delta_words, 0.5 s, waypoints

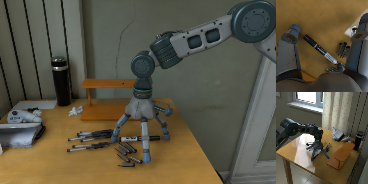R 23 407 556, 0 100 0, -99 0 -12, 160, tips 0 -93 157, 124 0 138, 0 93 157, -124 0 138. Camera 422, 1 39 92, 100 -3 0

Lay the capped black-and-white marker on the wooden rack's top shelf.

R up 1 tipaway 0 close 39t500523500i500500500m500477500r501500500
